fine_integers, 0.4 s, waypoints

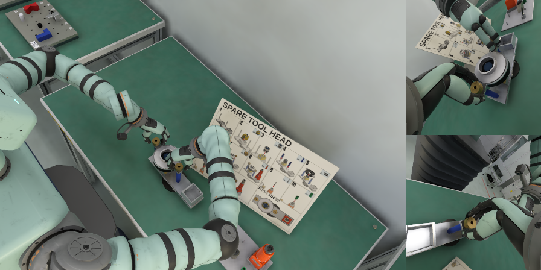R 424 -64 136, 0 1 -100, -68 73 0, 29, tips 13 19 104, 20 61 105, 5 60 105. L 422 63 135, -1 0 -100, -80 60 1, 30, tips 12 -18 105, 20 -61 105, 6 -60 105. Base. Camera 88 -429 1080, 42 36 -83, 75 -65 10
42377,-6380,13572,-11489,29192,66,2940,1275,1859,10442,2031,6087,10509,522,6031,10487,42178,6268,13502,14063,-27942,-102,2998,1246,-1793,10483,1981,-6071,10543,554,-6031,10538,0,0,0

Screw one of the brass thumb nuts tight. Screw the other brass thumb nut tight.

42344,-6281,13630,-18017,25722,-45,2968,1285,1890,10444,2032,6093,10507,523,6004,10482,42294,6258,13564,20630,-23685,-51,2966,1322,-1817,10483,1980,-6078,10541,554,-6020,10543,-11,11,2
